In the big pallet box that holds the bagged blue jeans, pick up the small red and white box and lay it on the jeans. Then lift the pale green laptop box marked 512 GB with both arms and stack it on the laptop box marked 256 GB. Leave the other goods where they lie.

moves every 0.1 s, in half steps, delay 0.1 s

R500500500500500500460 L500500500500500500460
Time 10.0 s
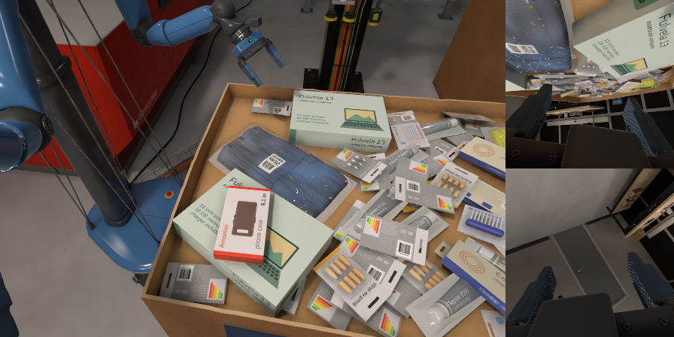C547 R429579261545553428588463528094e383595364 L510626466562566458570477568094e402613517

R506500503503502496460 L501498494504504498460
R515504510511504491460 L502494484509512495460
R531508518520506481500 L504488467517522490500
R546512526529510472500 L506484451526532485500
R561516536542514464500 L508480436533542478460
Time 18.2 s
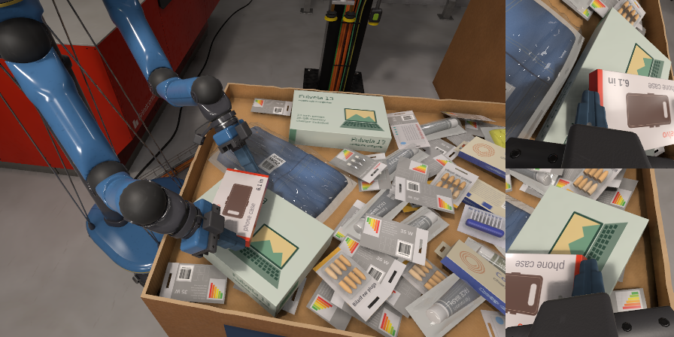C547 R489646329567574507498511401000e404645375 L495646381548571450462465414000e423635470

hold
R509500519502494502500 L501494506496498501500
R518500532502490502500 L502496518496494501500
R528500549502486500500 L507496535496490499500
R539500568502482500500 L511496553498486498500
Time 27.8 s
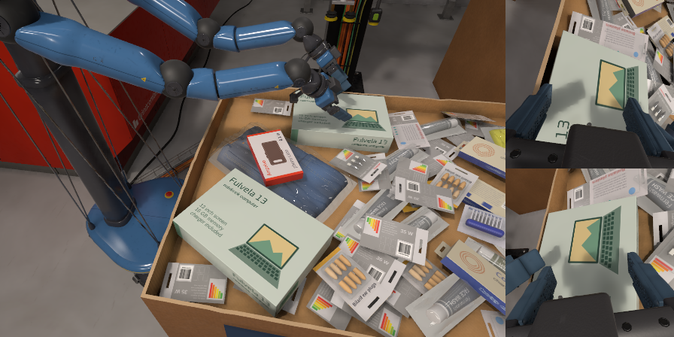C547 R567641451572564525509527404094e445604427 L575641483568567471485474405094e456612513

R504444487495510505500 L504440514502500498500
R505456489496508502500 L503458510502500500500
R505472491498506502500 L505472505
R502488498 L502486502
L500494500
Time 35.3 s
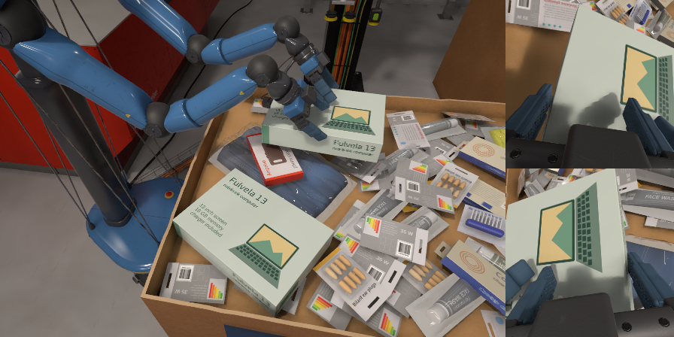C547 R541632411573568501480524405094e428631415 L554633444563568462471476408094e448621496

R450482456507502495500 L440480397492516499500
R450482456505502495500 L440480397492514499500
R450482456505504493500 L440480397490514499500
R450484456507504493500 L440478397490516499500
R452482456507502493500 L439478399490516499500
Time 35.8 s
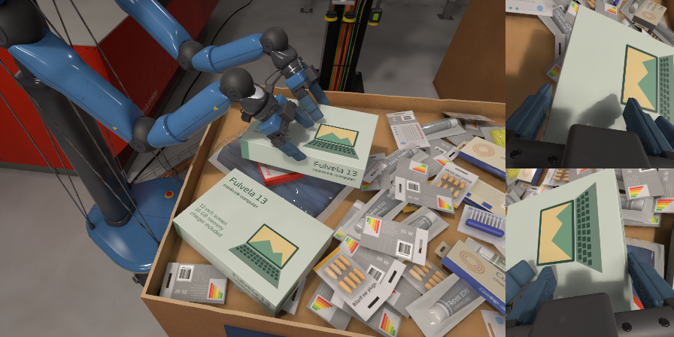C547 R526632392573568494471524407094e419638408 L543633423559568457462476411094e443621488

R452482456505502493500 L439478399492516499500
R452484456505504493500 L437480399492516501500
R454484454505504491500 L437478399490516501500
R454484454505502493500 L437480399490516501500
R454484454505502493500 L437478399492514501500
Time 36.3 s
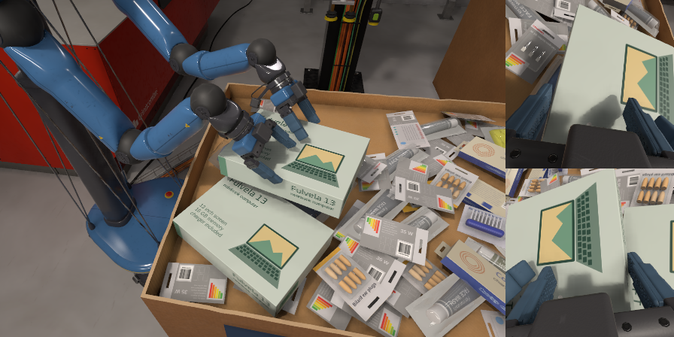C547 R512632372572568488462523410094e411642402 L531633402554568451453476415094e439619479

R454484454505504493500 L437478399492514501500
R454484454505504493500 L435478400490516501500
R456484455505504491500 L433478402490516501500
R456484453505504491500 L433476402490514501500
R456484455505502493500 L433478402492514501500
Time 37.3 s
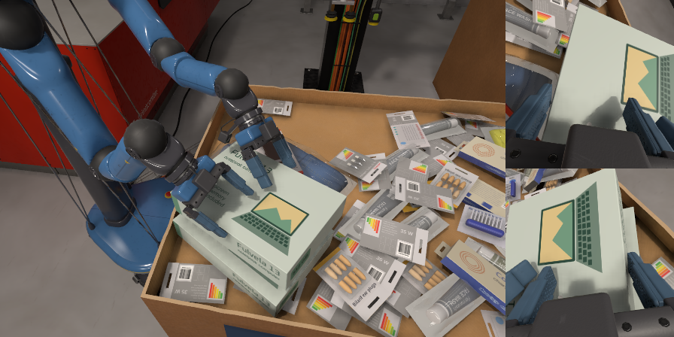C547 R486633338569568476448524418094e398645391 L510634364546568443440476424094e433604460

R499512508 L467502464
R506518515 L472510473
R509520519 L475512479
R511516521 L475508481
R509510523 L475504481
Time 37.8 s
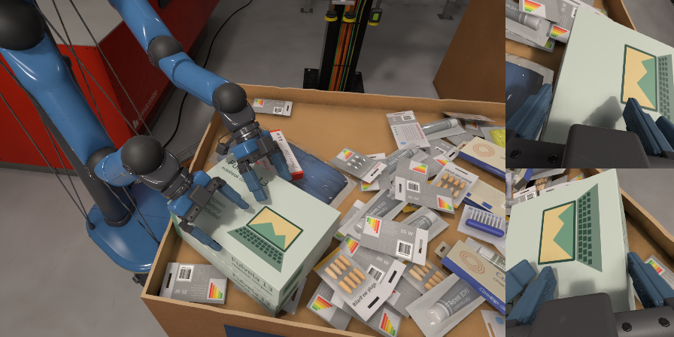C547 R484641336569568476448524418094e394648393 L508641362545568442439476425094e432604460

R511500523 L475498481
R511498523505496493500 L478500483
hold
hold
R504500514 L485500490
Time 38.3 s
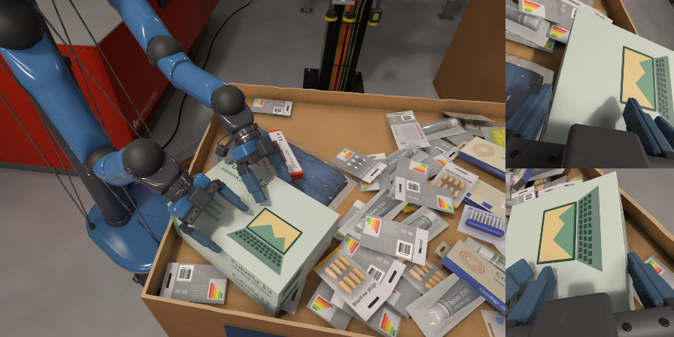C547 R484641336570567474448523418094e393648394 L508641362546567442438477425094e432604460

R497498504 L492500499
R487500494 L503500510
R479496480 L513496523
R477474477 L519474524496500502500
R482452482 L515454520
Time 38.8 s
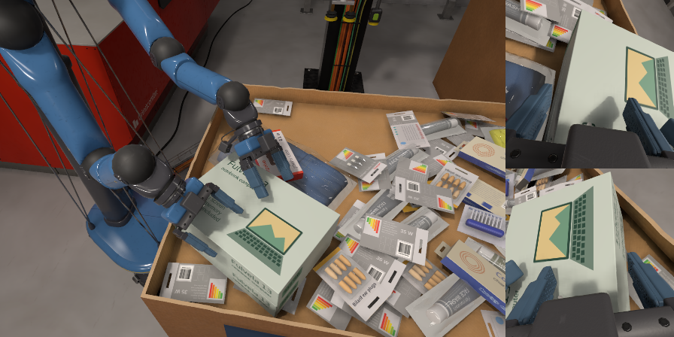C547 R480639333572566478450527418094e392648391 L510639366543566439438473426094e434607463

R479436495 L503434524
R472428504 L491428527
R469432508 L487434528
R473446512 L487446526
R481462509 L488460520
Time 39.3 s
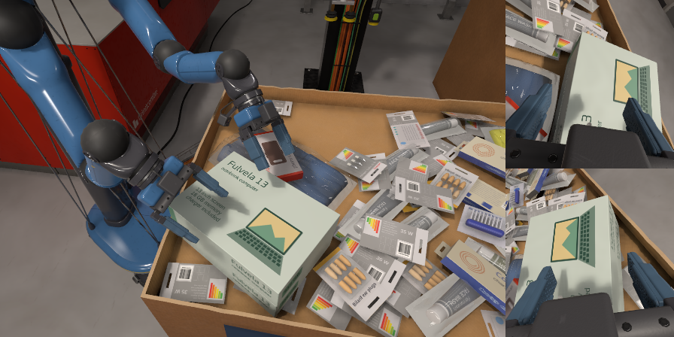C547 R473622334572566478450527418094e396644385 L509622373543566439438473427094e434610465

R486474504 L494474513
hold
L500496500
R500500502 L498498500
hold
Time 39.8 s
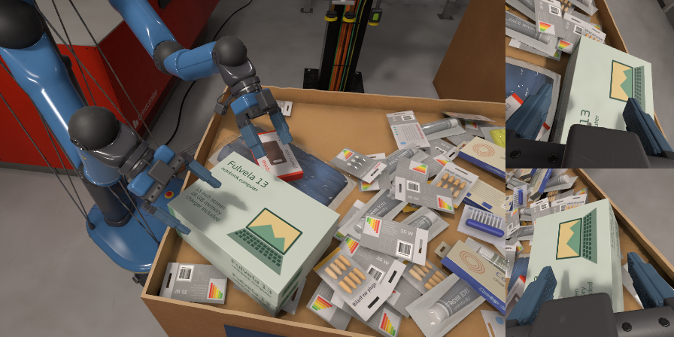C547 R472619334572566478450527418094e397643384 L508619374543566439438473427094e434611466

hold
hold
hold
hold
hold
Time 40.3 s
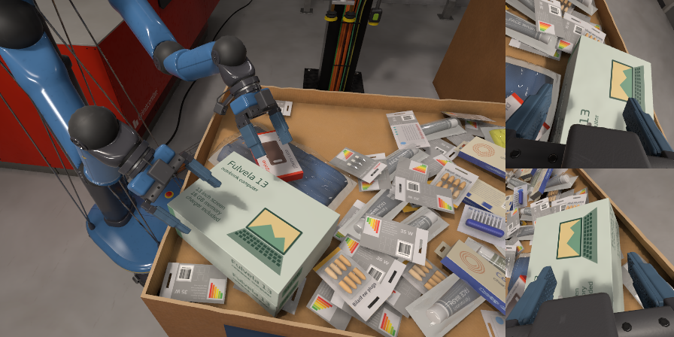C547 R472619334572566478450527418094e397643384 L508619374543566439438473427094e434611466

hold
hold
hold
hold
hold
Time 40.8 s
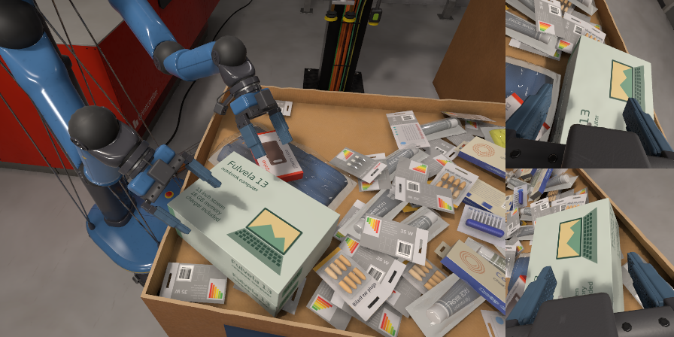C547 R472619334572566478450527418094e397643384 L508619374543566439438473427094e434611466

done
